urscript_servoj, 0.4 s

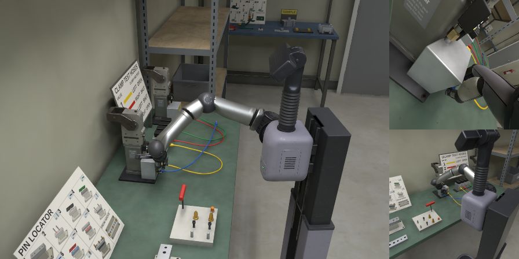R joints 110 19 40 75 102 88 -32, 536 -196 898, 1 -1 -100, -24 -97 0, 8, tips 10 29 104, 19 50 106, 4 50 106, -8 36 47. Torso joints 769. Base. Camera 462 1239 1893, -5 -88 -48, -100 5 1
servoj([1.9270, 0.3245, 0.6976, 1.3115, 1.7862, 1.5327, -0.5527])
rq_move(229)
set_thumb([0.010, 0.029, 0.104])
set_index([0.019, 0.050, 0.106])
set_middle([0.004, 0.050, 0.106])
set_ring([-0.008, 0.036, 0.047])
set_torso([0.769])
set_base([0.000, 0.000, 0.0000])

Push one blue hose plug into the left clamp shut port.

servoj([1.9692, 0.3593, 0.6870, 1.4048, 1.7596, 1.5099, -0.5005])
rq_move(254)
set_thumb([0.018, 0.065, 0.082])
set_index([0.015, 0.027, 0.095])
set_middle([0.004, 0.029, 0.094])
set_ring([-0.008, 0.035, 0.047])
set_base([0.000, 0.000, 0.0012])
